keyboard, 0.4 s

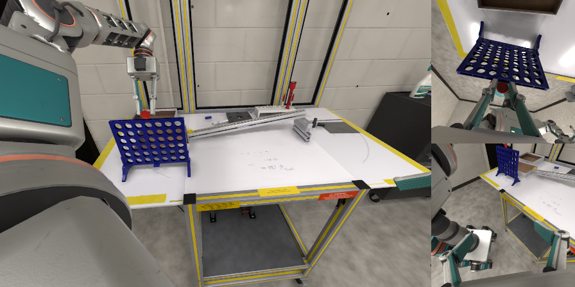R 311 252 162, -65 66 37, 43 -8 90, 144. L -244 234 571, 6 81 -58, 100 -1 10, 30. Camera 1410, 0 55 84, 100 0 0

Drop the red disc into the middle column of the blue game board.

L> d1 f6 w1 x12
